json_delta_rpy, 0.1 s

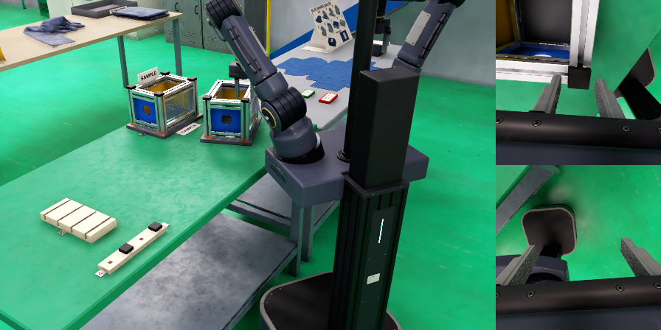R 333 -296 351, 0 0 -100, 0 -100 0, 110. L 453 170 204, 0 0 -100, -55 -84 0, 44. Base. Camera -1194 837 888, 81 -33 -49, -38 -92 0

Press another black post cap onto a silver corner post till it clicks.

{"left": {"position": {"x": -13.2, "y": 13.7, "z": -1.0}, "rotation": {"roll": 0.0, "pitch": 0.0, "yaw": 1.0}, "grip": 0.45}}
